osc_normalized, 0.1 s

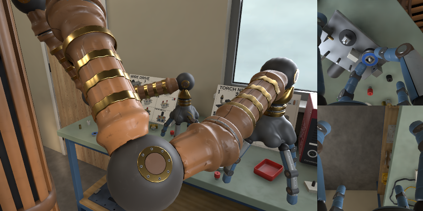R 456 -560 207, 0 0 -100, 93 -38 0, 195, tips 0 -110 179, 109 0 179, 0 109 179, -109 0 179. L 554 -145 88, 0 -1 -100, -95 -32 1, 31, tips 0 26 178, 116 0 177, 0 -25 178, -116 0 177. Base. Camera -91 -793 606, 57 74 -35, 79 -61 -1

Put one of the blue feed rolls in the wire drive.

[0.000, 0.000, 0.000, 0.000, 0.000, 0.000, -1.00, 0.000, 0.000, 0.000, 0.000, 0.000, 0.000, 0.000, 0.000, 0.000, 0.000, 0.000, 0.000, 0.000, 0.001, -0.017, 0.000, 0.000, 0.000, 0.83, 0.000, 0.000, 0.000, 0.000, 0.000, 0.000, 0.000, 0.000, 0.000, 0.000, 0.000, 0.000, 0.000, 0.000, 0.000]
